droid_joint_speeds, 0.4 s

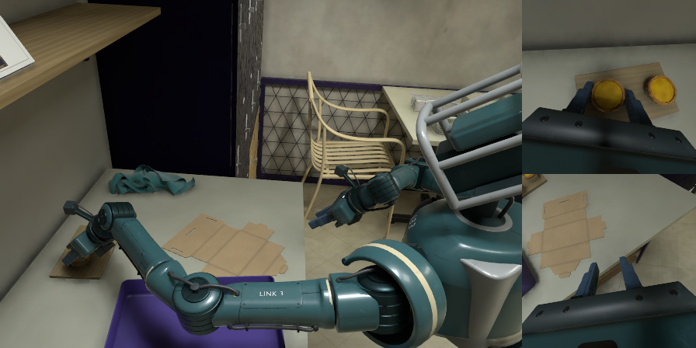R joints 77 18 -75 130 -138 99 75, 397 34 83, 65 30 -70, 42 -91 0, 38. L joints 77 54 -68 53 -124 57 32, 662 576 38, 59 34 -73, 50 -87 0, 58. Torso joints 252. Base. Camera -232 721 735, 69 -53 -49, -59 -80 4

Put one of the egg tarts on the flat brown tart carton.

[0.00, 0.00, 0.00, 0.00, 0.00, 0.00, 0.00, 0.65, 0.12, 0.19, 0.06, 0.50, 0.10, 0.28, -0.06, 0.49, 0.000, 0.000, 0.000, 0.000]
